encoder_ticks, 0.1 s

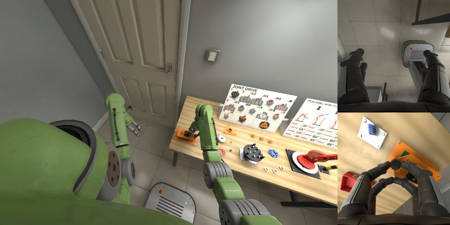R joints -22 18 19 67 132 131 28, 538 -18 61, 0 0 -100, -58 82 0, 19, tips 19 -13 149, 18 22 149, -18 5 139, -18 -6 140. L joints 36 -40 89 65 61 -149 115, 355 393 166, 0 0 -100, 0 -100 0, 126, tips 18 74 147, 18 -74 147, -18 -74 147, -18 74 147. Torso joints 738. Base. Camera 104 27 798, 58 22 -79, 35 -94 0
1803,2257,2268,2806,3550,3542,2370,19,19,-13,149,18,22,149,-18,5,139,-18,-6,140,2453,1589,3058,2785,2743,351,3361,126,18,74,147,18,-74,147,-18,-74,147,-18,74,147,738,0,0,2048

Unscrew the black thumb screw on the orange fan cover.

1797,2248,2280,2802,3556,3541,2269,4,19,7,140,18,6,145,-18,-10,131,-18,9,131,2455,1589,3058,2786,2744,351,3360,126,18,74,147,18,-74,147,-18,-74,147,-18,74,147,738,0,0,2048
